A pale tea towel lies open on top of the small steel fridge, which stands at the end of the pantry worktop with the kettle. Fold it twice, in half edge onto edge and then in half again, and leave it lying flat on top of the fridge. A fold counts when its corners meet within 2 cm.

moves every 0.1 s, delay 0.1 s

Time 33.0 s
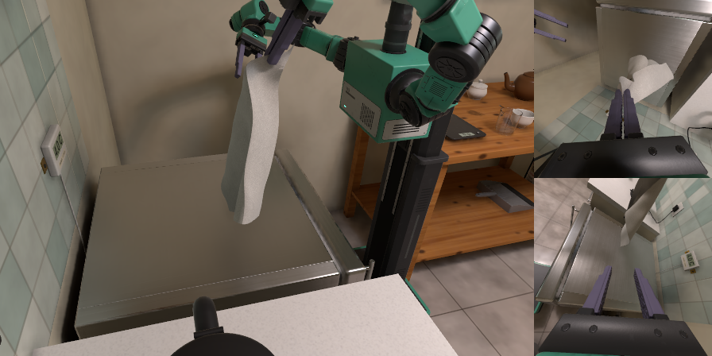C534 R488590500494555417415454475041e530581607 L504551421459585534545551427002e587543417

R502513507493502492500 L497498511516493497500
R503514507493501491500 L497499512516492497500
R503515506493501491500 L496499514516491496500e498508494
R503516505492501490500 L496498517515491496500e498510492
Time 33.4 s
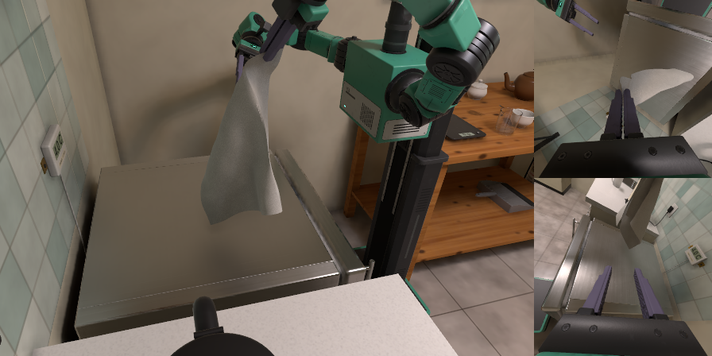C534 R489597503499547412409463482041e535585611 L501551426458577548556564447002e586545415

R504517504491501489500 L496500521514491495500
R505518504491501489500 L496502525514490494500
R505517504491501488500 L496504530514489494500
R505518504491501487500 L497505534513489494500e507507493
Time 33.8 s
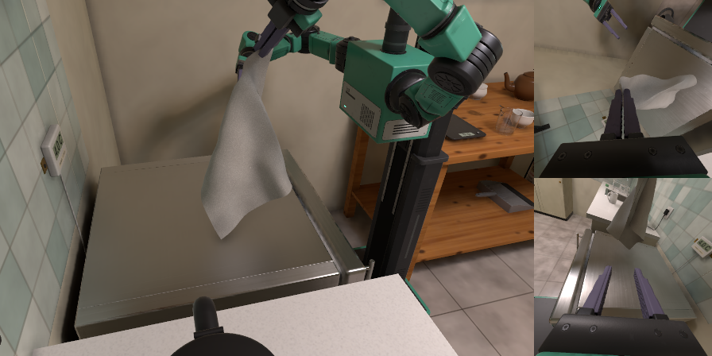C534 R490605505505534406403478487041e539588613 L499552437456569557568567471002e588548413

R505517503492501488500 L497508537512490494500e506509492
R504515502492501489500 L497511539511491496500e506508493
R504513502493500491500 L498512540508493497500e507504496
R505510502495500492500 L500512540506494498500
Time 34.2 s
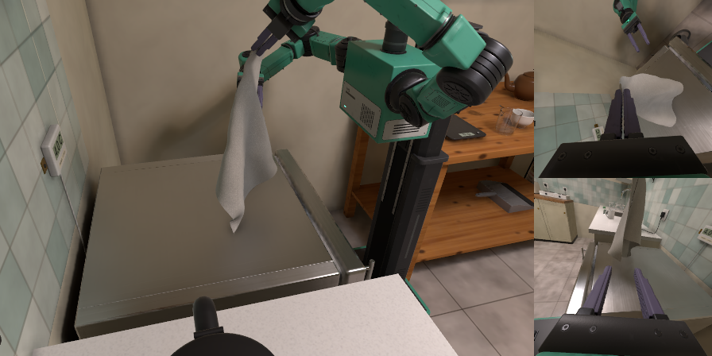C534 R492612506509521403401494490041e540589613 L497557454453564561576565491002e591551410

R504507501497500494500 L500510535504495500500
R503504501498500496500 L501508527502497501500
R502501500 L501505514501499501500
hold
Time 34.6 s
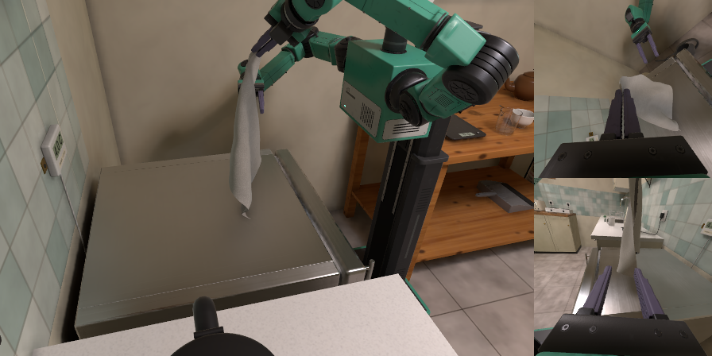C534 R493614506510517402401500490041e540590613 L496560466450561561576565497002e593550410

hold
L502499500
hold
hold
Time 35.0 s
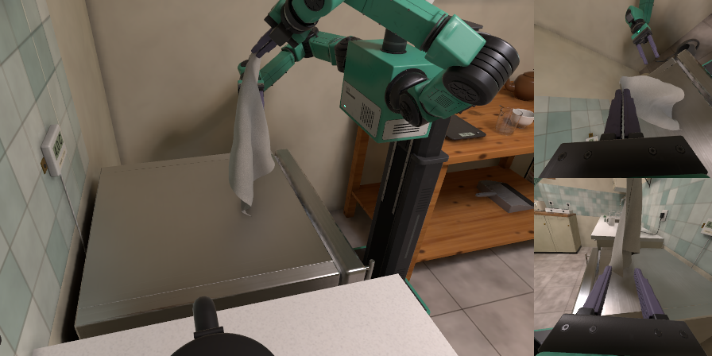C534 R493614506510518402401500490041e540590613 L496561466450561562576565497002e593550410

hold
hold
L501499499
L502499499500499500500
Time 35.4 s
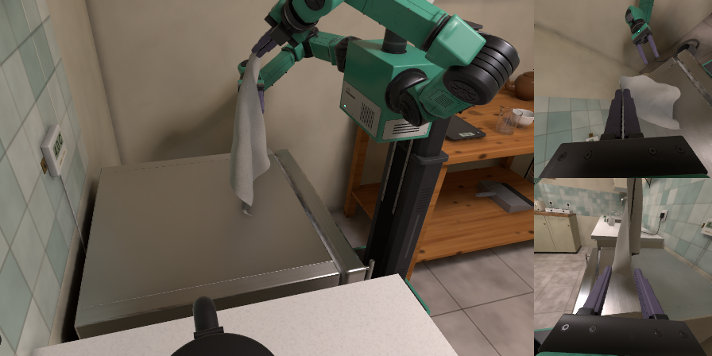C534 R493614506510518402401500490041e540590613 L496561465450561562576565497002e593550410

L502499500
hold
hold
hold
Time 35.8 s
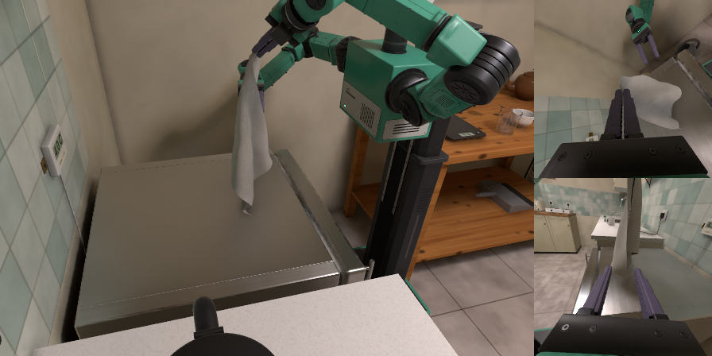C534 R493614506510518402401500490041e540590613 L497560466450561561576565497002e594550410

hold
hold
hold
hold
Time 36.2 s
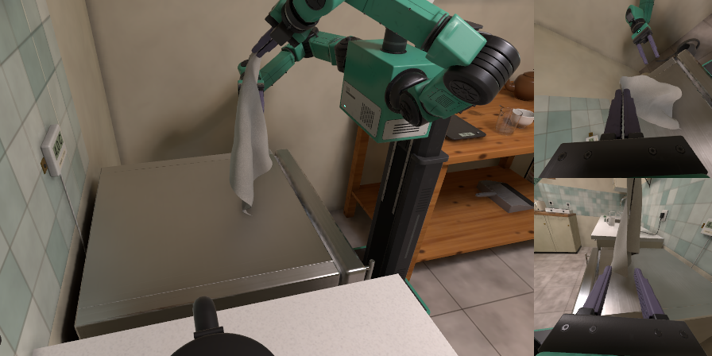C534 R493614506510518402401500490041e540590613 L497560465450561561576565497002e594550410

hold
hold
hold
hold
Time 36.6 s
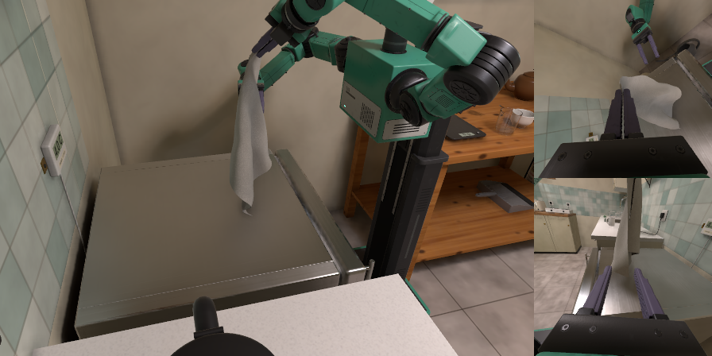C534 R493614506510518402401500490041e540590613 L497560465450561561576565497002e594550410

hold
hold
hold
R501500500502503480500
R501500500504507459500 L501498500499501501500
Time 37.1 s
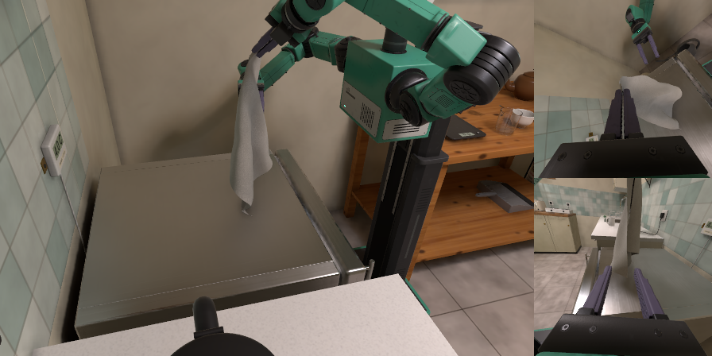C534 R493614506510518402401513492041e540590613 L497560465450561561576565497002e594550410

R502499500504508453500 L501496500499502502500
R502499500504509452500 L502495501498503502500
R501499500505509452500 L502493501497504503500
R501499500505508452500 L502492501496504503500
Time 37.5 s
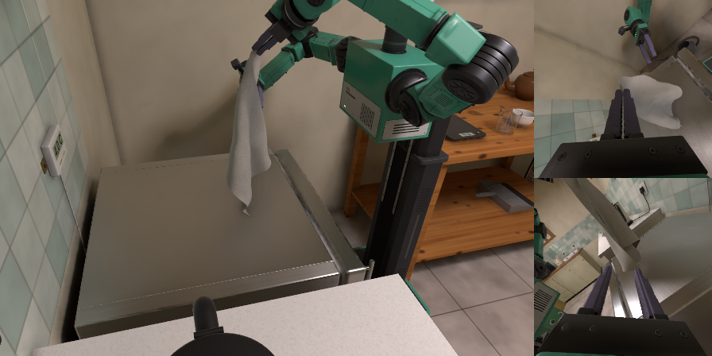C534 R493614506510517402428569505041e540590613 L497559466451562561574567493002e593550410

R501499500505508452500 L502492501496504504500
R501500500505509452500 L502491501496505505500
R501499500505509452500 L502489500495506505500
R501499500505508452500 L502489500495507505500
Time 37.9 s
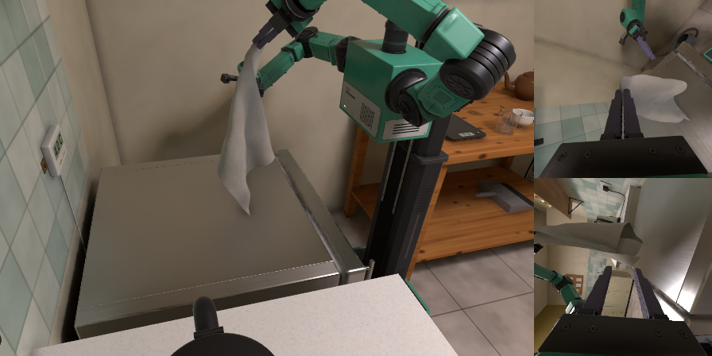C534 R493614506511518402504598518041e540590613 L497555466452563561568571481002e591548412

R501499500504508453500 L501489501495507505500
R501499500505509452500 L501490501495506505500
R501500500505509452500 L502490501495506505500
R502499500505509452500e498497500 L503490501495506505500
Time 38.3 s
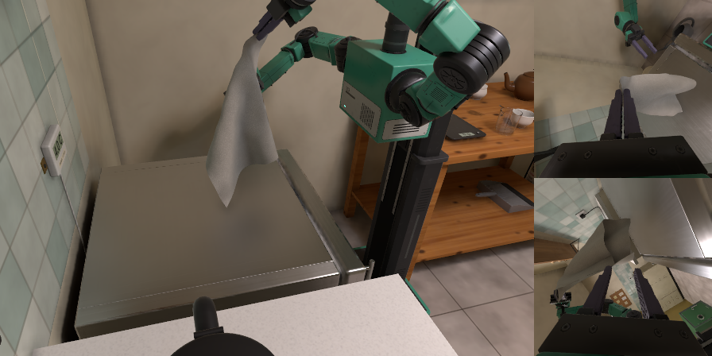C534 R493614506511517402570568520041e540590613 L497550466453564561561573469002e589546414

R502499500505508452500 L503490501496505505500e494499502
R501500500504507455500e497498499 L502492501496505504500e493502501
R499502496502501469500 L501494500497504503500e493502501
R497503493499495483500 L501494500498503503500e495501500
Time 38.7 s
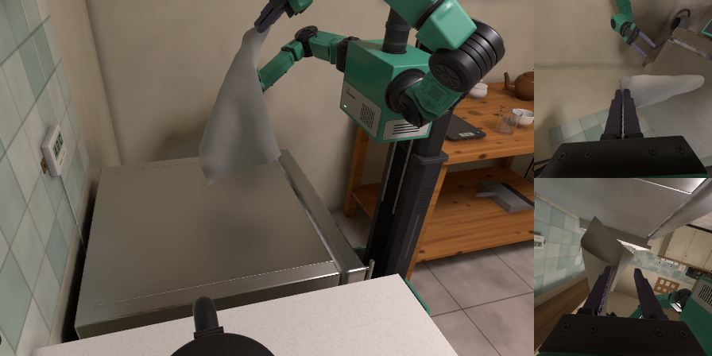C534 R493614506514516402598513516041e538589612 L498547467454565560554575461002e587546414

R497506491497493489500 L501496500498502502500
R498505492497493491500 L501498500499502501500
R500502495 L502498500
R501500498500499499500
